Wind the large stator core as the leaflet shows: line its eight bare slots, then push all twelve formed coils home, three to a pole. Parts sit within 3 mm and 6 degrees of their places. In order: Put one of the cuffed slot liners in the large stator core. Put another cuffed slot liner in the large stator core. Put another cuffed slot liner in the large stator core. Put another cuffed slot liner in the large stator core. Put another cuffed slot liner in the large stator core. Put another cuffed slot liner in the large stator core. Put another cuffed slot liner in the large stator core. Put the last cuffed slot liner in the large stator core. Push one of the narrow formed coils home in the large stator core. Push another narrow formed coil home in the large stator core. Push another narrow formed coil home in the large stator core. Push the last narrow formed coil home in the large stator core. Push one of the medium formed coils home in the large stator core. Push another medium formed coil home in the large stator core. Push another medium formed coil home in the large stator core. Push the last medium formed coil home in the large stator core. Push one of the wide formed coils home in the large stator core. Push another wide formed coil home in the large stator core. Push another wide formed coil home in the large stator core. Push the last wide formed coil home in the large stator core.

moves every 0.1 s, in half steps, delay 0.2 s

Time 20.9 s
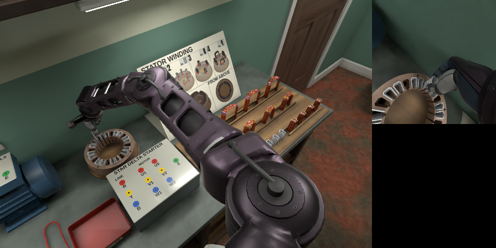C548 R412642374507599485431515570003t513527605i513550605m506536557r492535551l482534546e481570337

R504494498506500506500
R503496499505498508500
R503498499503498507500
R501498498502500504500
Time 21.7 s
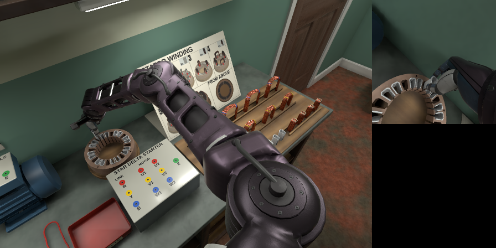C548 R412642374501599490429508570003t513527605i513550605m506536557r492535551l482534546e485568339

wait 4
R502498497499500502500
R501498494500498504500
R501498494500498504500
R502496497500498504500
hold
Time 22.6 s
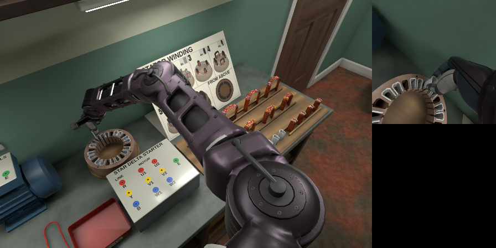C548 R412642374500599489429507570003t512527605i513550605m506536557r492535551l482534546e486568340

hold
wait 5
R499498497
hold
hold
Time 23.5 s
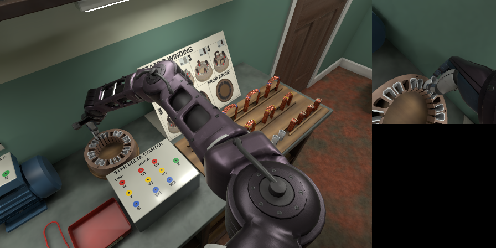C548 R412642374498599489428506569003t512527605i513550605m506536557r492535551l482534546e487568340

hold
R500498496
R500500496
R500502496
R501502498
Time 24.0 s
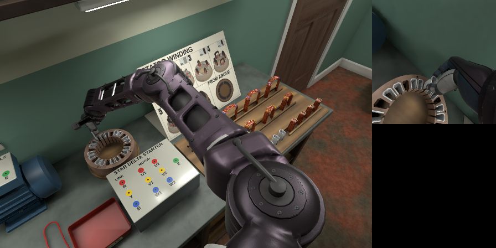C548 R412642374498599489428506569003t512527605i513550605m506536557r492535551l482534546e486568340

R501502498
hold
R501502498
R502502497
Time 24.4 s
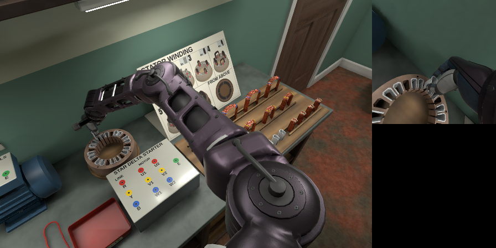C548 R412643374498599489428506569003t512527605i513550605m506536557r492535551l482534546e486569340

R502504497
R502504497
R501504498i501494498
R501506498
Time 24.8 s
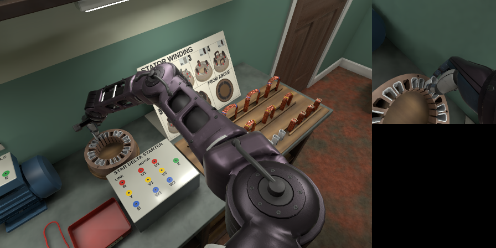C548 R412644374498599489428506569003t512527605i513550605m506536557r492535551l482534546e486569340

hold
R500500496
hold
hold
